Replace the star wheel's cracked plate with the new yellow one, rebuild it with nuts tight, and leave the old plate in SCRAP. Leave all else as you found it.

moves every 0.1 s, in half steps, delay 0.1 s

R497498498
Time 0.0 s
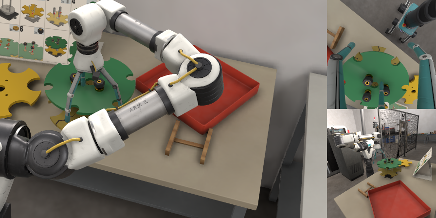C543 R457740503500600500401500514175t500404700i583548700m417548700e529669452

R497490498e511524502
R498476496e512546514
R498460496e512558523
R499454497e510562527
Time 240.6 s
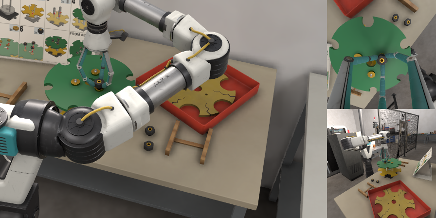C543 R461739527499600500470499405025t500482697i519506698m488512698e538674483

hold
Rt501535485i444486471m537462474
hold
hold
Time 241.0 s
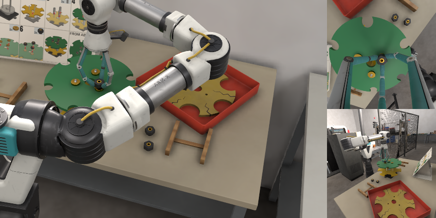C543 R461739527499600499472499404025t500482697i519507698m486511698e538675483

Rt501532487i450482474m538469476
R498496496500500500500t500515495i477492492m517484492
R498496496500502500500t500499500i500500501m500500501
R499494497i500501500m499500500
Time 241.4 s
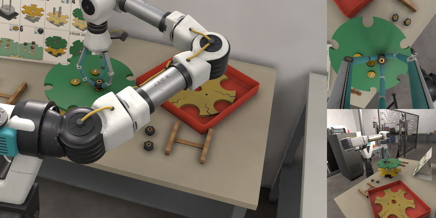C543 R461739527499600499473499404026t500481697i519507699m486511698e538675483

R499480497t500499500i500502500m498501500
R501464498500500500500t500499499i501502499m498500499
R509444496501490498500t500498500i503502500m498501500
R526434492501478498500t500497500m498501500
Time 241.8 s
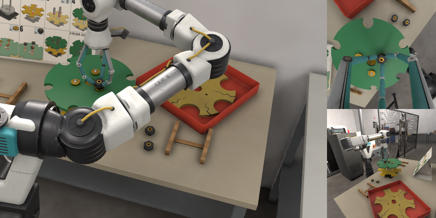C543 R461736527499600499473499404031t500478697i521509699m483513698e538674483

R562448486501462498500t500497501i503503500m494502500
R600470481500452500500t500497502i502503501m494501501
R629498475500446500500t500497502i501503501e573532394
R646522471500444500500m498500501e573544383
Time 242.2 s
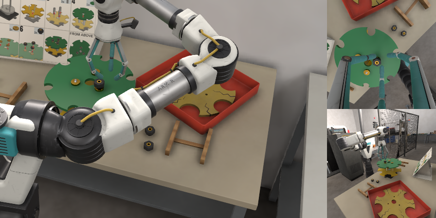C543 R472729525499600500493500400041t500474699i525512699m477514699e542673477

R648546470501442498500t500499500i500501500m499500500e566550379
R639568471501442498500t500499500m499500500e555556381
R612596476501444498500e543556397
R583618482501448498500e531550416
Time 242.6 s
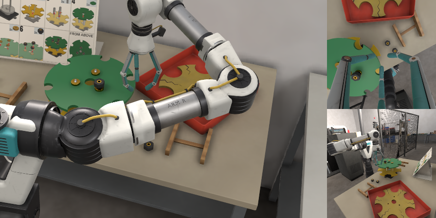C543 R496737521499600500524500403043t500472699i525514700m476514699e553680458

R549628488501464498500e518546446
R523628493501480498500
R507626497
R499620497
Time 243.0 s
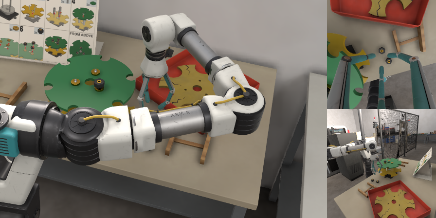C543 R504757519499600500543500410044t500472699i525514700m476514699e556688448

R498600496
R498576496
R497546498
R498522499
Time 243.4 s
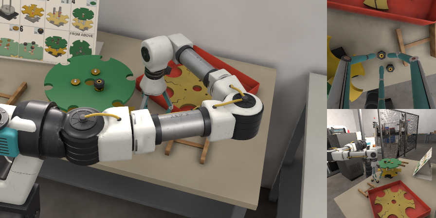C543 R504773519499600500543500410044t500472699i525514700m476514699e557693448

hold
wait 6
R498498499
hold
hold
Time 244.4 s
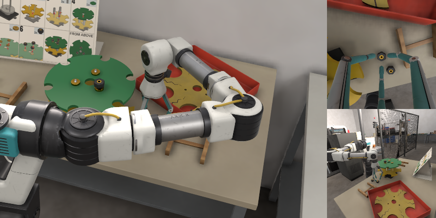C543 R504775519499600500543500410044t500472699i525514700m476514699e557694448

R497516498501502498500
R497534498499504497500
R497542498
R498540499t500503500i497499500m502499500
R497526498t500508500i492496500m507496500
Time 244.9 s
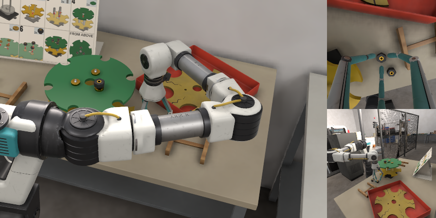C543 R504780519500600500542500409044t500472699i525514700m476514699e556695449

Rt500502499i497499499m502499499
Rt500508498i490494497m510494497
Rt500504500i497498500m503498500
Rt500502501
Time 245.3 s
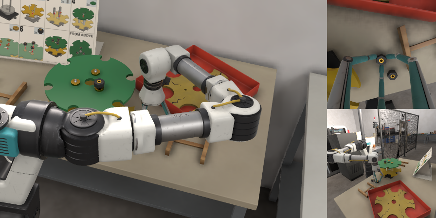C543 R504783519500600500541500409031t500478698i518511699m481511698e556696449

R498498499500498500500t500503499i494496498m505497499
Rt500511496i484491494m515491494
Rt500517493i477487490m522487490
Rm522488491
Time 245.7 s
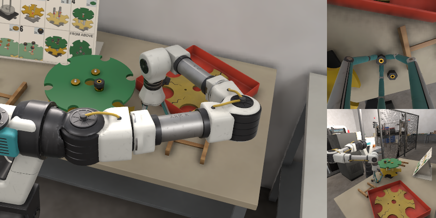C543 R504783519500600500542500409026t500480698i516510699m483510698e556696449

R498488499t500515495
R498470499
R498442499e503478490
R497412498
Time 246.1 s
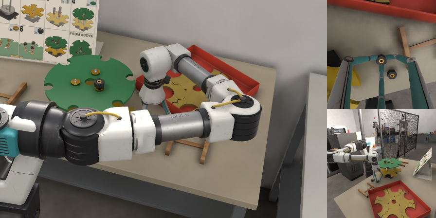C543 R505781519500600500542500409026t500481698i516510698m483510698e556695449

R497390498
R497376498
R497376498500494500500
R496380500500484500500
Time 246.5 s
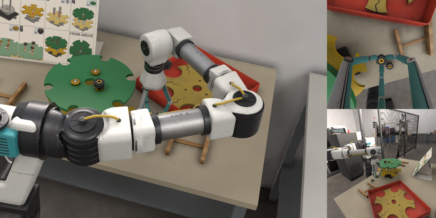C543 R504764519500600500542500409026t500481698i516510698m483510698e557691448

R489388503500456500500
R481396508500416500500
R468404514498384499500e488470535
R456414523498364499500e482468550
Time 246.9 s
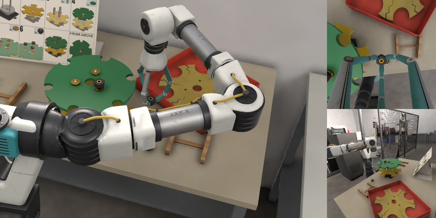C543 R503746520500600501567501425026t500481698i516510698m483510698e556687449

R442424531500358500500e477466561
R432438536500354500500
R424450541500352500500
R418460544500352500500
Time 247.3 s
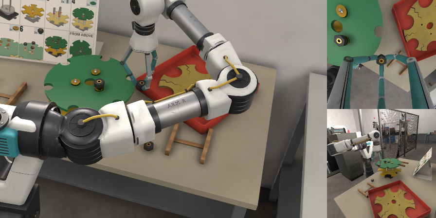C543 R494735525500600500600500495026t500481698i516510698m484510698e552681459

R412470545500352500500
R412480545502352501500e457490577
R411486547502352501500
R411490547502352501500
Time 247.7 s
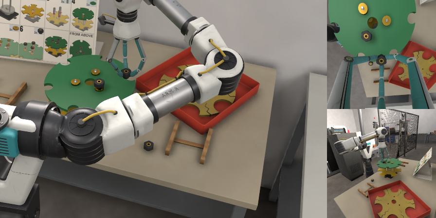C543 R481731533500600500571500570026t500481698i516510698m484510698e545679473

R411492547502352501500
R409494546502354501500e439500575
R411502547502358501500e441500567
R413508544503364499500
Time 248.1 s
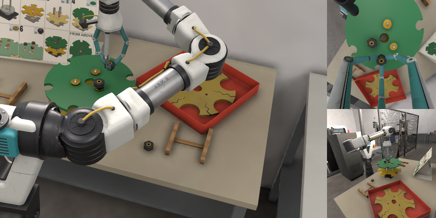C543 R467730541499600500498500600026t500481698i516510698m484510698e536678486

R429520537503388499500
R453530523501426498500
R475528511500462500500
hold
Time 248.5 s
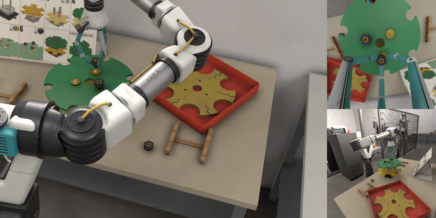C543 R456733547500600500444500583026t500481698i516510698m484510698e527679495

R494506499502494501500
R497500498
hold
hold
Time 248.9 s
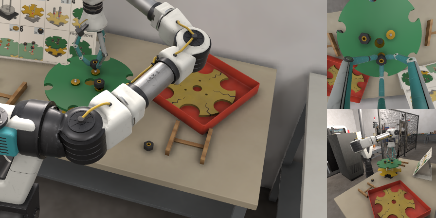C543 R456735547499600500440500580026t500481698i516510698m484510698e526680496

R498502499t500514496
R498508499500498500500
R498512499
R499514497498506499500
R498510496498546499500
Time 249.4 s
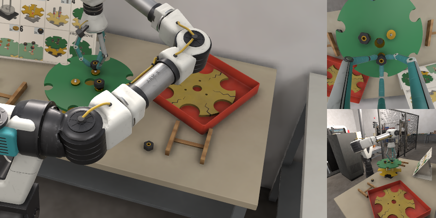C543 R456737547499600500439499579026t500481698i516510698m484510698e527681496

R497504498498592499500
R497500498500626500500e502492497
R498498496500644500500
R498498496500650500500
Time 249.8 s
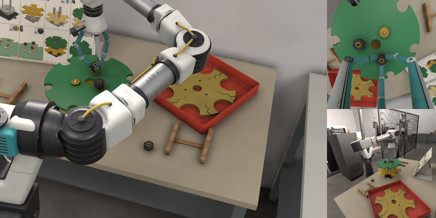C543 R456738547500600500474500597026t500481698i516509698m484510698e527681496

R499498497498652499500t500513496i477488490m521486491
R498498499498652499500e503488495
R497498498498652499500
R498498496500652500500
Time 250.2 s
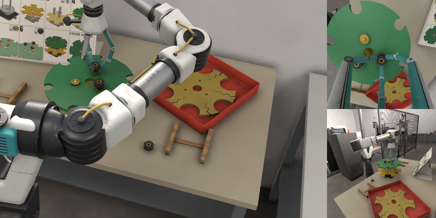C543 R456738547500600500554501584026t500480698i516509698m484510698e527679496

R498498496500652500500
R498498496500654500500
R498498496499654502500e504488493
R497498498500654500500
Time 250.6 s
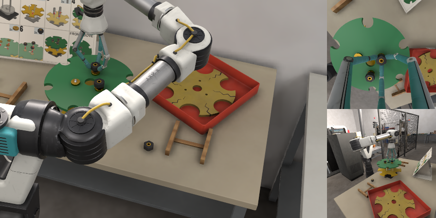C543 R456738547499600500599501515026t500480698i517509698m484510698e527677495

R497498498500652500500i476489491
R497498498500652500500
R497498498500652500500
R497498498499652502500e504488493
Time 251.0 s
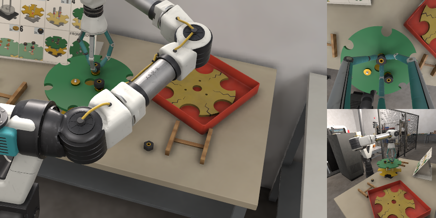C543 R456738547499600500577501436026t500480698i516509698m484510698e527675494

R497498498499652502500
R497498498500654500500
R497498498498654499500
R497498498498654499500e499482495
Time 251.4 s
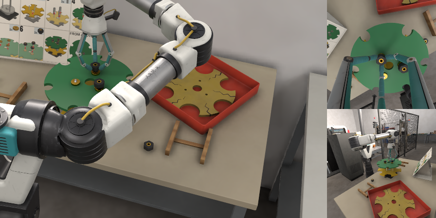C543 R456738547499600500502500400026t500480698i516509698m484510698e527673494

R498496499498652499500
R498496499500652500500
R498496499500652500500
R498496499500652500500
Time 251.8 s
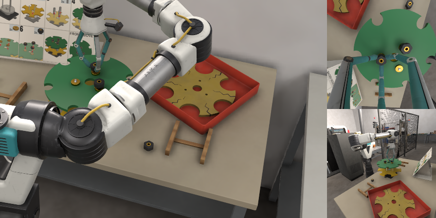C543 R456738547500600500420500440026t500480698i516509698m484510698e526669493

R498496499500654500500e499482495
R498494499500654500500
R498492499500648500500
R499492497500608500500
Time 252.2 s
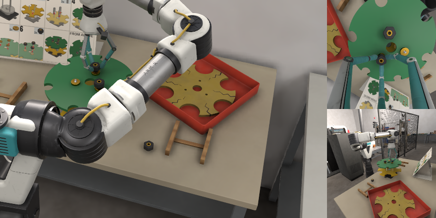C543 R456738547500600500401500511026t500480698i516509698m484510698e526667493

R498492499500562500500
hold
hold
hold
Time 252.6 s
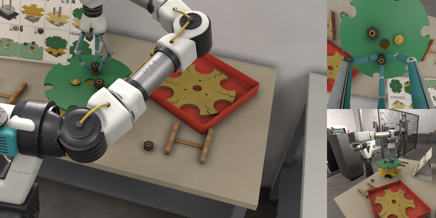C543 R456738547500600500416500554026t500480698i516509698m484510698e526665492

hold
R499492497500500500500
R499494497t500507499i488494496m511493496
R499496497500498500500t500499500i499500500m500499500
R498496496500496500500i501500500m499500500
R498498496500494500500t500498500i501501500m499501500
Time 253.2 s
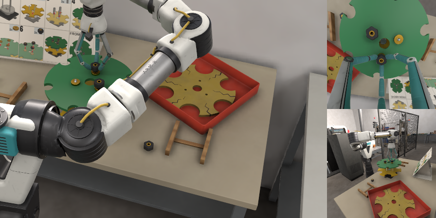C543 R456738547500600500416500555027t500480698i517510699m483510699e526665492

R497498498500486500500t500498500i501501500m499501500
R498500499500472500500t500497500i502501500m498501500
R498500499500444500500i503501500m497501500
R497498498501406498500t500498500i504502500m497502500e504510500
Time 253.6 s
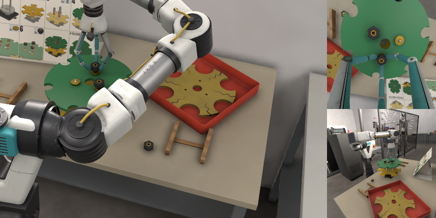C543 R456738547499600500413499549033t500477698i519511699m481512699e526666492

R497498498501376498500t500497501i504502500m497502500
R497498498501358498500t500497501m497501500
R497498498500352500500
R498498499500348500500e506518501
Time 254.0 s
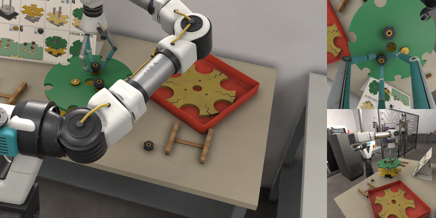C543 R456738547500600500400500491041t500473699i524513699m477514699e526668493

R499498497502348501500t500499500
R498498496503346499500
R497498498503346499500
R497498498501346498500
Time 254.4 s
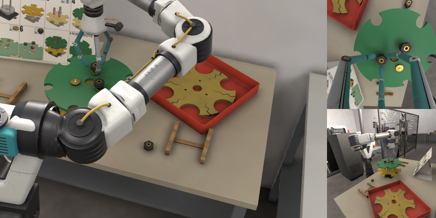C543 R456738547499600500440499420043t500472699i524514699m476514699e527671493

R498498499500348500500e503516502
R498496499500348500500
R498496499502348501500
R497498498502346501500
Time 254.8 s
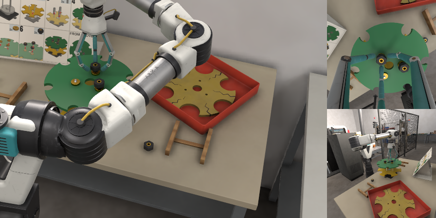C543 R456738547499600500521500402043t500472699i524514699m476514699e527673494

R497498498502346501500
R497498498503346499500e501514503
R498498499503348499500
R498498496503348499500
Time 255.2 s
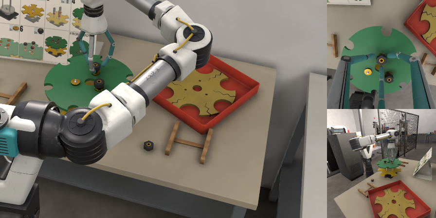C543 R456738547499600500588501452043t500472699i524514699m476514699e527676495

R498498496500348500500
R498498499500346500500e502512501
R498498499500346500500
R498496499502346501500
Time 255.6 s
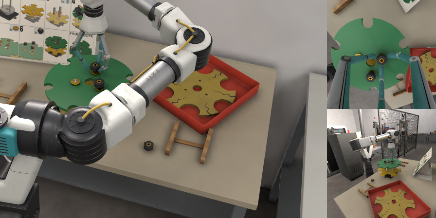C543 R456738547499600499594501534043t500472699i524514699m476514699e527678495

R497498498503348499500t500505500i496498500m504498500
R497498498503348499500t500510500i491495500m509495500
R497498498501368498500t500502499i496498499m504498499
R497496498500402500500t500508498i489493497m511494497
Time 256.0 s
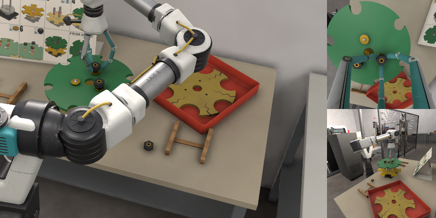C543 R456738547499600500536500593034t500477699i520512699m480512699e527680496

R498498499500468500500t500514495i481489492m518490493e500500500
R497498498500544500500t500517495i478487491m522488492
R497498498500606500500
R497498498498640499500
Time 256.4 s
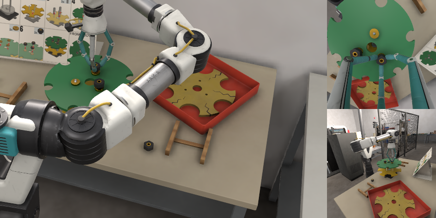C543 R456738547499600500507500600026t500481698i517510698m483510698e527680496

R497498498498654499500e503488495
R497498498498658499500
R497498498500658500500m520488492
R498498499500660500500
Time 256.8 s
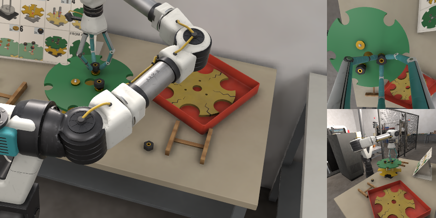C543 R456738547499600499577501564026t500481698i517510698m484510698e527679496

R498498499500660500500e504486493
R498498499500660500500
R497498498500660500500
R497498498500660500500
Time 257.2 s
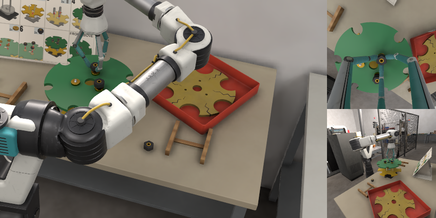C543 R456738547499600500598501481026t500481698i517510698m483509698e527676495

R497498498500660500500i478489492
R498498499498660499500
R499498497497660501500
R499498497498660499500e501480494
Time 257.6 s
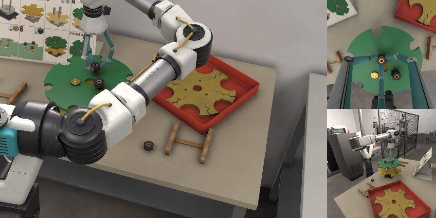C543 R456738547499600500547501412026t500481698i517510698m483510698e527675494

R498498496500660500500
R497498498500660500500
R497498498500660500500
R497498498498660499500e501482494
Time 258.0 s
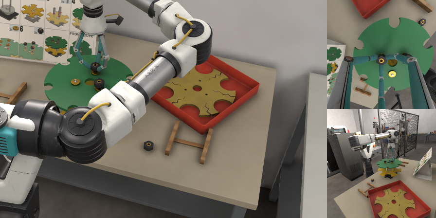C543 R456738547499600500461500408026t500481698i516510698m483509698e527672494

R497498498498660499500
R497498498500660500500
R497498498500660500500
R497498498500660500500e500480493
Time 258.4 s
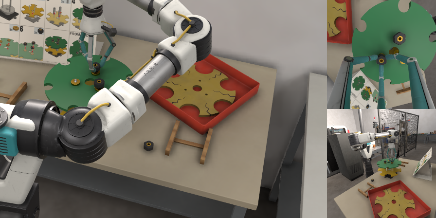C543 R456738547500600500404500472026t500481698i516510698m483509698e526669493

R497498498500634500500t500507498i489494497m511494497
R498498499500586500500t500501500i500500501m501500500
Rt500499500i501500500m499500500
Rt500499500i501501500m499501500
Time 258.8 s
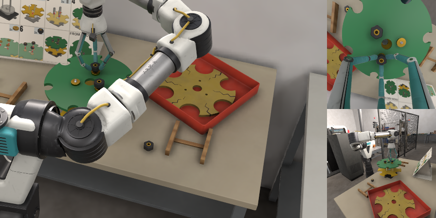C543 R456738547500600500411500545027t500480698i517510699m483510698e526665492

Rt500498500i501501500m498500500
Rt500497500i502502500m498501500
Rt500497500m497501500
Ri503502500m497502500
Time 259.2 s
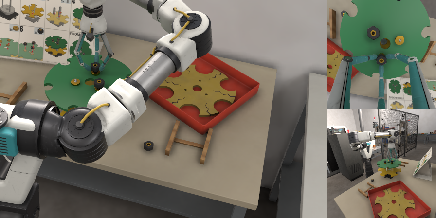C543 R456738547500600500414500551034t500477698i520512699m480511699e526665492

Rt500497500i503502500m497502500
Rt500497501i503502500m497502501
hold
Rt500498501
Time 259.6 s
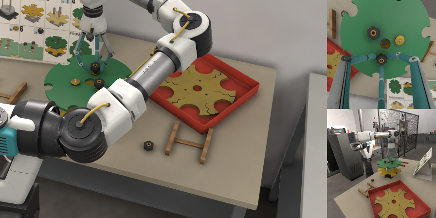C543 R456738547500600500414500551042t500473699i523514699m476513699e526665492

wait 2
R498496496500450500500
R498496496500402500500
R498498496500362500500
R497498498500348500500e508524502
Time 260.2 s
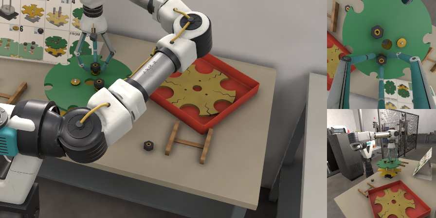C543 R456738547500600500405500532043t500472699i524514699m476514699e526666492

R498498499502342501500
R498498499502340501500
R498498499503340499500e506520501
R497498498503340499500
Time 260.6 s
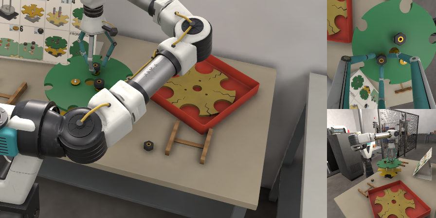C543 R456738547499600500414499449044t500472699i524514699m476514699e527670493

R497498498503340499500
R497498498501338498500
R498498499501338498500e503518502
R498498499501338498500
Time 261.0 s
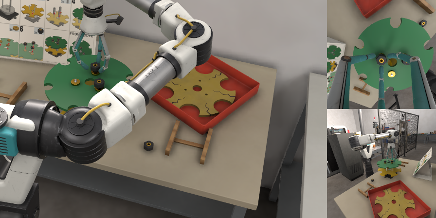C543 R456738547499600500486500401044t500472699i524514699m476514699e527673494

R497498498502340501500
R497498498502340501500e504516500
R499498497500340500500
R499498497501340498500
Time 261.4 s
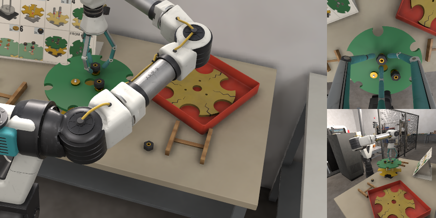C543 R456738547499600500569501427044t500472699i524514699m476514699e527675495

R497496498503340499500
R497498498502338501500e502512501
R497498498500338500500
R498498499500338500500
